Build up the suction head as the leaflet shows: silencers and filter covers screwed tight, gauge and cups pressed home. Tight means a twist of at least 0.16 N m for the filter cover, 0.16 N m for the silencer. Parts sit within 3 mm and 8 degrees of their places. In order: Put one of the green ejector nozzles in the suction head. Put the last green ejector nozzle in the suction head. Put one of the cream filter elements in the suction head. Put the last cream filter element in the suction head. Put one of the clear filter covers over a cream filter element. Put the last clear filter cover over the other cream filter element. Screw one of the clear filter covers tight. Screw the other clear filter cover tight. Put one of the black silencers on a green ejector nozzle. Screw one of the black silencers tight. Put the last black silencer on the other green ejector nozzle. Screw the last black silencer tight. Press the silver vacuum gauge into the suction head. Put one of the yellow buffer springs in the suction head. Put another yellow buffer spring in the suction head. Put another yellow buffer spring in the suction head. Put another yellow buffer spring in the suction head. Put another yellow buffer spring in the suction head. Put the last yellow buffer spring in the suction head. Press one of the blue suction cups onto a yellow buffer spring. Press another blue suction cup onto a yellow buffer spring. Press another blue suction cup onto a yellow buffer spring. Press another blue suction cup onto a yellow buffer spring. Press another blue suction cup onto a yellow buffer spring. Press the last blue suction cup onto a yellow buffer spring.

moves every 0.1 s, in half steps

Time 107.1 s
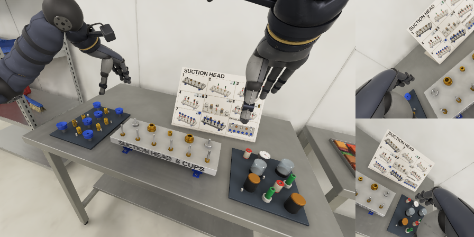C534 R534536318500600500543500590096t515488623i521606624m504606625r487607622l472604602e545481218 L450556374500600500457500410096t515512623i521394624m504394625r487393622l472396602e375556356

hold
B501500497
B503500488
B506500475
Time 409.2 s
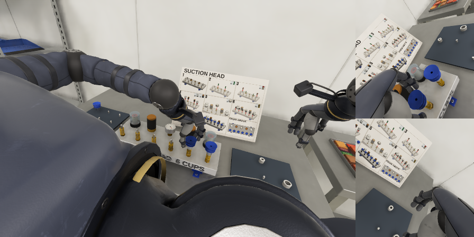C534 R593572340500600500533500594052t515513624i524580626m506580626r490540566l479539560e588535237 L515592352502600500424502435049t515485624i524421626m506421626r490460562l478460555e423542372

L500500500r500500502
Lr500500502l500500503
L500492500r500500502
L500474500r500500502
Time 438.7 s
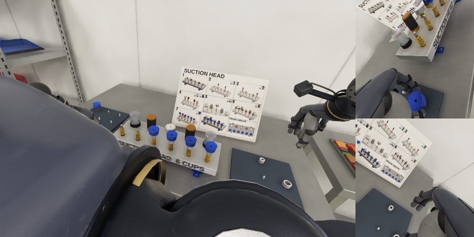C534 R593572340500600500533500594052t515513624i524580626m506580626r490540566l479539560e588536237 L413614378500600500414500449032t515478625i524432626m506430626r490460566l478460559e327541327

Lt501491498i499505498m500505498r500500499
Lt502483496i499508498m500508497r500500497l500500497
Lt502479495i498510498m500510497l501500497
Lr500500497
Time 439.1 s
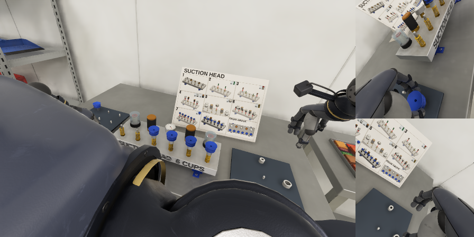C534 R593572340500600500533500594052t515513624i524580626m506580626r490540566l479539560e588536237 L413614378500600500414500449029t515477624i524433626m506432625r490460563l478460557e327541327

L500494500i498511497m500510497r500500497l501499498
L500482500l501500498
L500468500r500500497l500500498
L500454500t502480495l500500498
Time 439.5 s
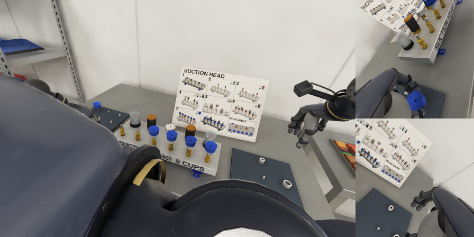C534 R593572340500600500533500594052t515513624i524580626m506580626r490540566l479539560e588536237 L413611378500600500414500449029t515477624i524433626m506432625r490460560l479460555e326541326

L500454500i499510497r500499497l500500498
L498462501
L498476501r500499498l500499498
hold
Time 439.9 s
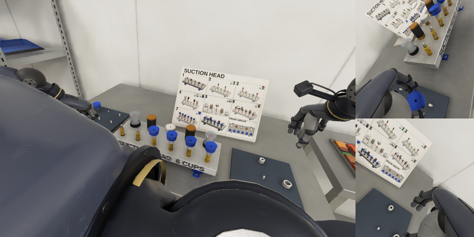C534 R593572340500600500533500594052t515513624i524580626m506580626r490540566l479539560e588536237 L412603379500600500414500449029t515477624i524433625m506432625r490459558l479460552e325539325

Lr499499499
hold
hold
L508484499501498502500r500499499l500499499
L520470498501494502500
